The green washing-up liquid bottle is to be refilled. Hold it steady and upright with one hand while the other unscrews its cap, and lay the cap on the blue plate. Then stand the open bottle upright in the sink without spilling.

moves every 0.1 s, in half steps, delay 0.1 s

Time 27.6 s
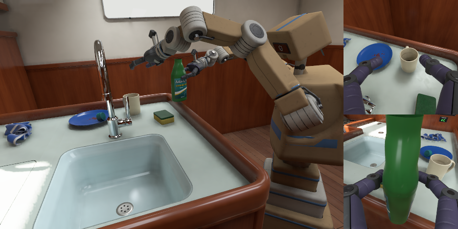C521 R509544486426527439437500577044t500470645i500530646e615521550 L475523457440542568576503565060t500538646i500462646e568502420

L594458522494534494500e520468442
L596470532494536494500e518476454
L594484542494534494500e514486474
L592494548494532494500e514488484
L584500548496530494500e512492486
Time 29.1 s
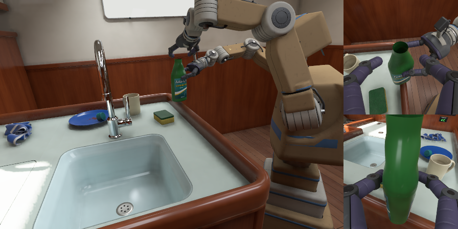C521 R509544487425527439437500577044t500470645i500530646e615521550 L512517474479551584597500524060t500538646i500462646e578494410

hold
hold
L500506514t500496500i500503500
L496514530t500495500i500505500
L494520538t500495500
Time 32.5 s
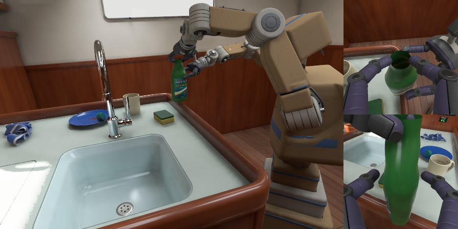C521 R509544487425527439437500577071t500456646i500543646e615520550 L509524485479551584597500524027t500522646i500478646e576497417

hold
R510496504t500490500i500510500
R522492514
R538484528
R554478542t500497500i500504500
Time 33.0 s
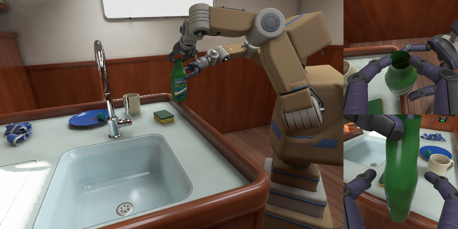C521 R512543489425527439437500578086t500448646i500551646e619519554 L509524485479551584597500524027t500522646i500478646e576497417

R566474552
R574472558
R572472556 L500496490500498500500
R564476550 L494498476500494500500
R552482538 L486498454500488500500
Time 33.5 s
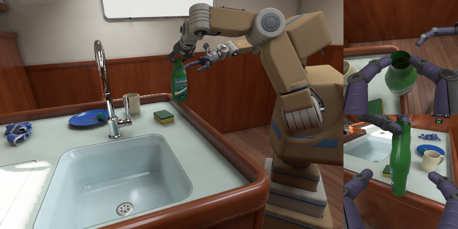C521 R529537503425526439437500578090t500446646i500553646e637516567 L509524484478551583597500525027t500522646i500478646e576496417

R534486524 L478498438500484500500
R520490514 L472500424500480500500
L470500418500478500500
L472500420500478500500
L472498422500478500500e504492478
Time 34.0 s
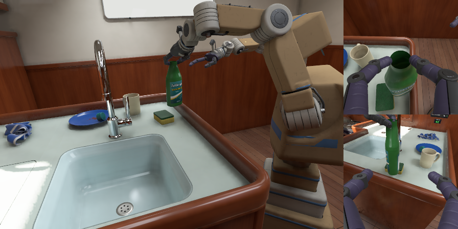C521 R535534508425526439437500577090t500446646i500553646e642516570 L502525466465550579591500541027t500522646i500478646e579494413

L472498422498478500500e502494476
L474500422498478500500
L474500422500478500500
L472500422500478500500
L472502422498478500500
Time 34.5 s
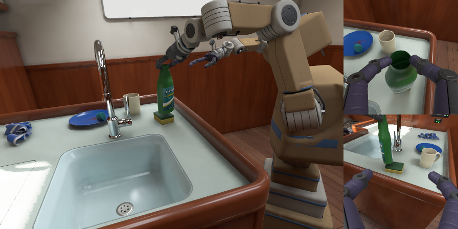C521 R535534508425527439437500577090t500446646i500553646e642516570 L493526445450550570581499558027t500522646i500478646e580492407

L472504422498478500500
L472504422500478500500
L472504422500478500500
L472504422500478500500
L472504424500480500500
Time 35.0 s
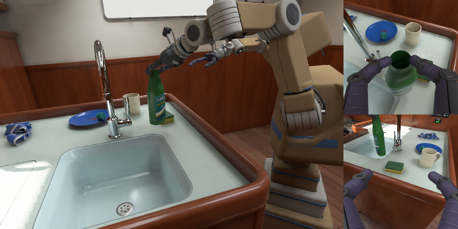C521 R535535508425527439437500577090t500446646i500553646e642516570 L485528424437550559568499573027t500522646i500478646e578492402

L472504424500480500500e486502476
L472506424498478500500e486504482
L474506424498478500500e476510494
L472506426500478502500e470512496
L474514428500478502500e474510494
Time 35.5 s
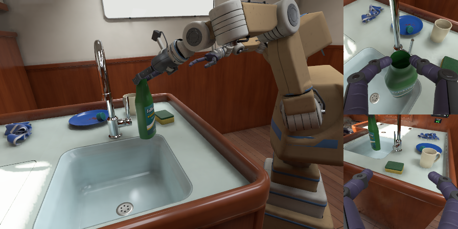C521 R535535508425527439437500577090t500446646i500553646e642516570 L476530402427551545553499585027t500522646i500478646e573494398

L476528430500476500500e476510496
L482548446500482500500e474512500
L490568468e468516502
L496584484
L500588494e452530518
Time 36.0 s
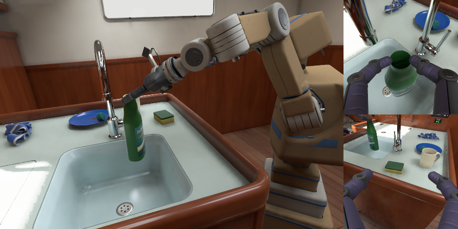C521 R535535508425527439437500577090t500446646i500553646e642516570 L470544388421550535540499592027t500522646i500478646e565498396

L504588500
L504586502
L504584500
L504578500e468526488
L504562502e476520486
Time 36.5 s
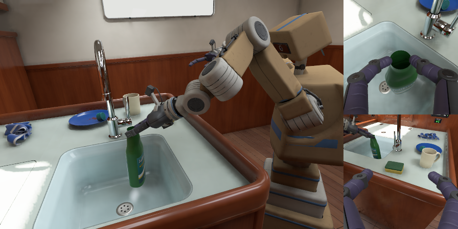C521 R535535508425527439437500577090t500446646i500553646e642516570 L470569387421550535540499592027t500522646i500478646e554506396

L504538500
L504526500
L504520502
L504510502500498500500
L504504500
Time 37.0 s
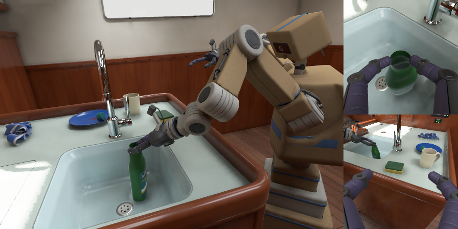C521 R535534508425527439437500577090t500446646i500553646e642516570 L470579388421550535540499592027t500522646i500478646e551509395

hold
hold
Lt500488496i500518494
Lt500496499i500506499
Lt500501500i500499500
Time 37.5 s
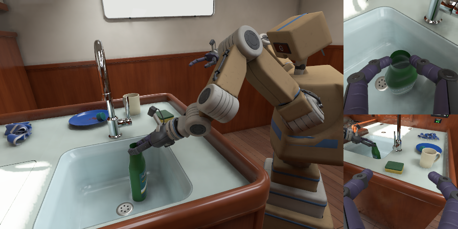C521 R535535508425527439437500577090t500446646i500553646e642516570 L470579388421550534539499592027t500522646i500478646e550509395

Lt500503500i500497500
Lt500505500i500495500
Lt500509500i500492500
hold
Lt500505500i500496500
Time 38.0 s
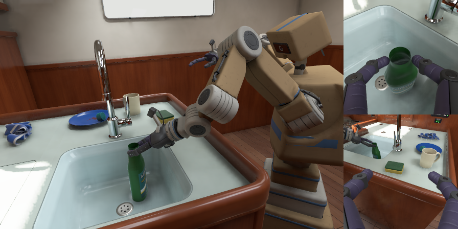C521 R535535508425527439437500577090t500446646i500553646e642516570 L470580387421551534539499592042t500529646i500471647e550509395

Lt500501500
hold
L504494500t500506500i500494500
L514482496t500511500i500488500
L526470490
L536460486
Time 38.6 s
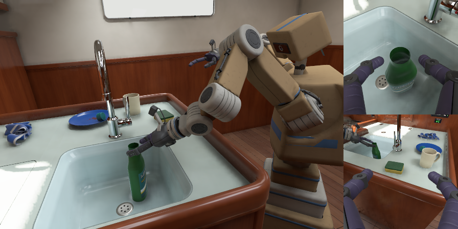C521 R535535508425527439437500577090t500446646i500553646e642516570 L473577386421550534539499592064t500541646i500460647e552507395

L540452484
L542442484t500501500
L544434484e548466498
L544430484e552466498
L540432484e548472500
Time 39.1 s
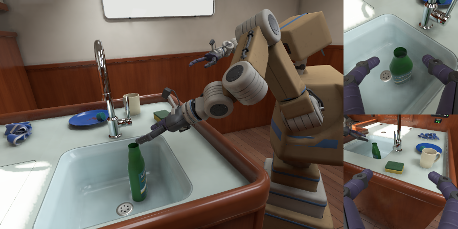C521 R535534508426527439437500577090t500446646i500553646e642516570 L484561382421550534539499592070t500543646i500457647e565498394

L530446486
L522462492
L512480496
hold
L502496500
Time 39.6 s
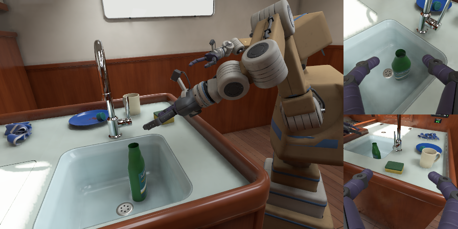C521 R535535508425527439437500577090t500446646i500553646e642516570 L488553380421551534539499592070t500543646i500457647e571495394

hold
hold
hold
hold
hold
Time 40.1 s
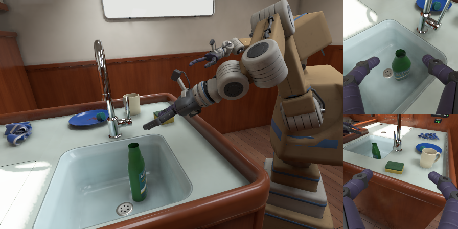C521 R535535508425527439437500577090t500446646i500553646e642516570 L488553380421551534539499592070t500543646i500457647e571495394

hold
hold
hold
hold
hold
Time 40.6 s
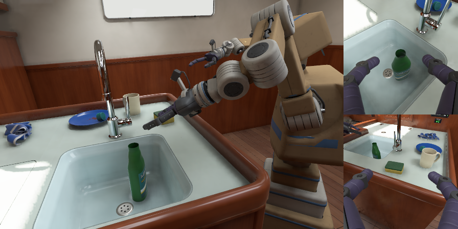C521 R535534508425527439437500577090t500446646i500553646e642516570 L488553380421551534539499592070t500543646i500457647e571495394

done
